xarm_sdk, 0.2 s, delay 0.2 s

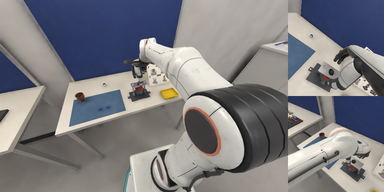R 598 32 167, 0 -1 -100, 99 11 0, 78, tips 21 17 177, 34 116 178, 9 116 178, -14 57 93, -30 55 85. Camera 19 136 592, 68 -17 -72, -25 -97 0
arm.set_servo_cartesian([598.4, 31.6, 167.0, 179.9, 0.4, 96.0])
arm.set_gripper_position(486)
arm.move_thumb(21.1, 16.7, 176.8)
arm.move_index(34.1, 116.2, 177.9)
arm.move_middle(9.0, 115.8, 178.0)
arm.move_ring(-13.8, 57.2, 93.4)
arm.move_little(-30.4, 55.2, 85.1)

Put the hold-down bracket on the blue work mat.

arm.set_servo_cartesian([598.2, 30.9, 150.5, 179.9, 0.3, 96.0])
arm.set_gripper_position(474)
arm.move_thumb(21.3, 17.1, 176.8)
arm.move_index(34.1, 115.2, 177.9)
arm.move_middle(8.9, 115.6, 178.0)
arm.move_ring(-13.8, 57.3, 93.6)
arm.move_little(-30.2, 55.2, 85.1)
